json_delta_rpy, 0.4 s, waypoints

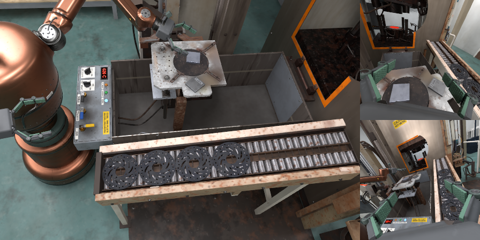R 440 -54 1140, 51 84 -17, 84 -53 -10, 138. L 605 683 1087, 87 36 -33, 34 -93 -11, 138. Camera 1119 -221 2081, -25 44 -86, 79 60 8

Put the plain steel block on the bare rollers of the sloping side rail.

{"right": {"position": {"x": 0.1, "y": -0.2, "z": 0.1}, "rotation": {"roll": 0.0, "pitch": 0.0, "yaw": -0.1}}, "left": {"position": {"x": -65.4, "y": 32.3, "z": -88.9}, "rotation": {"roll": -9.1, "pitch": 5.6, "yaw": 12.9}}}
